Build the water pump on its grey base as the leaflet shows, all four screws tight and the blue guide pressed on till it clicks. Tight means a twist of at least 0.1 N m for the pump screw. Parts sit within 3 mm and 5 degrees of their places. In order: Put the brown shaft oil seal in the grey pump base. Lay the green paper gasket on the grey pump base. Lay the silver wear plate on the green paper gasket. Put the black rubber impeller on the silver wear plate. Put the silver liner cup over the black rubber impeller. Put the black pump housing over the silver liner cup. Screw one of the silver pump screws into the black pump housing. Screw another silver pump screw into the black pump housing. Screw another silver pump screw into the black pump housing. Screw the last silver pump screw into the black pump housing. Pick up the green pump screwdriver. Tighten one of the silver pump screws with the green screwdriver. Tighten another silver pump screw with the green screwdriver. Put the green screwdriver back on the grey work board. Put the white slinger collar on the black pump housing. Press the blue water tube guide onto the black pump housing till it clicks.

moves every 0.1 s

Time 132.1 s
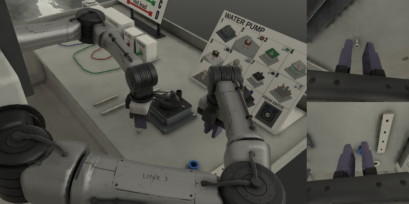C540 R546650394500600499570500428015e540607313 L494662415500600500479500402022e447609482

L500509500
L500516501499500500500
L500518500
L500513501
L500508500
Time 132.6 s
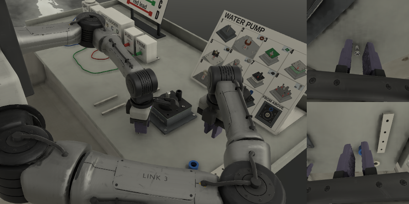C540 R546650394500600499570500428015e540607313 L494669415500600499479499402022e446613482

hold
hold
L500499500500500500478
hold
hold
hold
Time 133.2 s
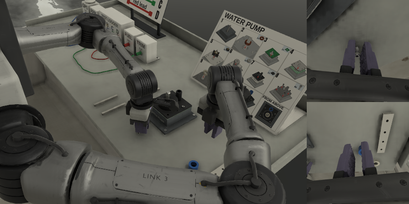C540 R546650394500600499570500428015e540607313 L494669415500600499479499402010e446613482

hold
hold
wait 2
L506488502500499500500
L512474505
L520462508500499500500
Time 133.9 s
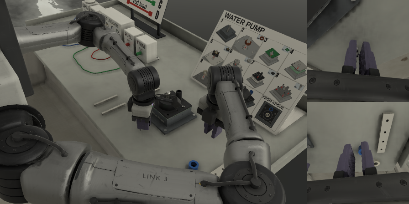C540 R546650394500600499570500428015e540607313 L496664416500600499480499402009e447611482

L526460511500498500500
L537472515500497500500e509482491
L544490518500497500500e511492487
L539503516e510499487
L528507512500498499500
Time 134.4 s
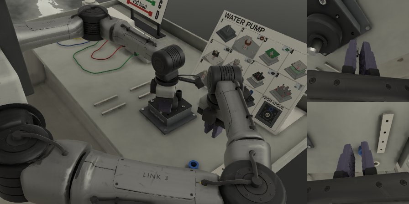C540 R546650394500600499570500428015e540606313 L514654424499600499484499401009e451604477

L515506507
hold
hold
L500500500
L500501500
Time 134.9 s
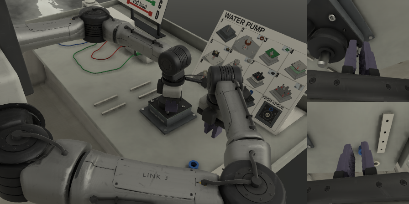C540 R546650394500600499570500428015e540606313 L518655425500600499485499401009e452605475

L501503499501500500500
L501507499
L500509499
L500510500
L500510500
